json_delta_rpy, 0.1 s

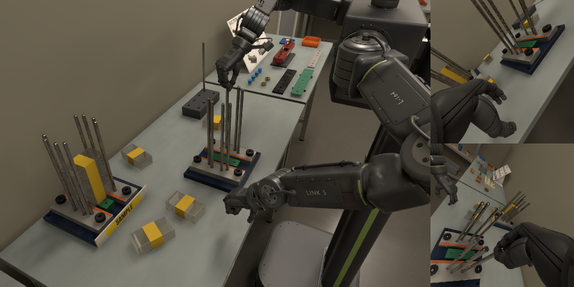R 411 112 278, -1 0 -100, 52 86 0, 0, tips 14 36 103, 20 43 105, 5 38 104, -8 36 48, -18 34 44. L 247 400 73, 0 0 -100, -96 27 0, 43, tips 13 -11 104, 20 -67 105, 5 -67 105, -8 -34 55, -18 -33 50. Base. Camera 103 882 691, 33 -72 -61, -91 -42 1

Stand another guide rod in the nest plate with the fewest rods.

{"right": {"position": {"x": -0.3, "y": 0.0, "z": -0.4}, "thumb": {"thumb_x": -0.3, "thumb_y": -4.7, "thumb_z": 0.8}, "index": {"index_x": 0.4, "index_y": 3.3, "index_z": 0.4}, "middle": {"middle_x": 0.4, "middle_y": 5.1, "middle_z": 0.5}, "ring": {"ring_x": 0.0, "ring_y": -0.5, "ring_z": 2.1}, "little": {"little_x": -0.1, "little_y": -0.5, "little_z": 1.0}}}
